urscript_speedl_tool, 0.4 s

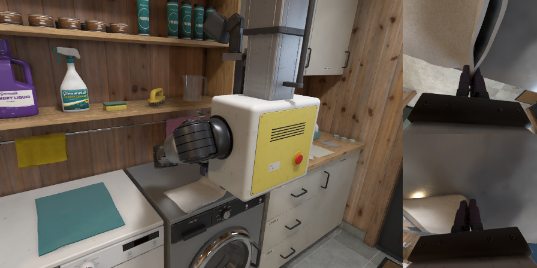R 34 603 1164, -16 98 -11, 79 19 58, 6. L 136 603 1031, -15 98 -11, 79 19 59, 6. Base. Camera 653, 1 31 95, 100 -4 0

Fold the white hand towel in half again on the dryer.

speedl(in_tool([0.000, -0.010, -0.013, -0.04, 0.01, 0.00]), a=5) # right
rq_move(243) # right
speedl(in_tool([0.000, -0.010, -0.015, -0.04, 0.00, 0.01]), a=5) # left
rq_move(237) # left
set_base([0.000, 0.000, 0.000])
